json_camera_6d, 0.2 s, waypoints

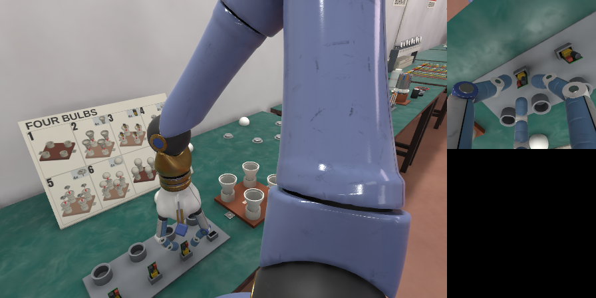R -87 197 537, 2 88 47, -96 -12 27, 32, tips 0 -24 146, 21 12 147, -21 12 146. Base. Camera 491, -2 -88 -47
{"arm": {"position": [-0.087, 0.197, 0.537], "rotation": [-0.295, 0.455, -0.840, -0.955, -0.118, 0.271], "gripper": 0.032, "thumb": [0.000, -0.024, 0.146], "index": [0.021, 0.012, 0.147], "middle": [-0.021, 0.012, 0.146]}, "base": [0.000, 0.000, 0.000]}

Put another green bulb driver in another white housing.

{"arm": {"position": [-0.090, 0.208, 0.542], "rotation": [-0.295, 0.454, -0.841, -0.955, -0.127, 0.267], "gripper": 0.031, "thumb": [0.000, -0.023, 0.147], "index": [0.020, 0.012, 0.147], "middle": [-0.021, 0.011, 0.147]}, "base": [0.000, 0.000, 0.000]}
